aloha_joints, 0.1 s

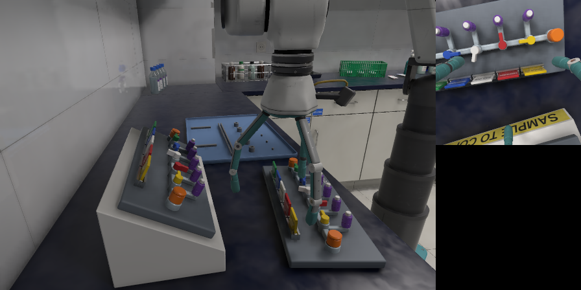R joints 84 26 -97 66 -92 78 -144, 624 -94 69, 0 0 -100, 100 8 0, 149, tips 0 -81 199, 70 40 200, -70 40 200. Torso joints 440. Base. Camera 985 122 326, -64 -67 -38, -72 70 -2
[1.463, 0.459, -1.697, 1.158, -1.598, 1.366, -2.518, 0.85, 0.000, -0.081, 0.199, 0.070, 0.040, 0.200, -0.070, 0.040, 0.200, 0.440, 0.000, 0.000, 0.000]

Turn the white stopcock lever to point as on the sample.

[1.440, 0.454, -1.703, 1.145, -1.609, 1.341, -2.522, 0.85, 0.000, -0.082, 0.199, 0.070, 0.041, 0.200, -0.070, 0.041, 0.200, 0.440, 0.000, 0.000, 0.000]
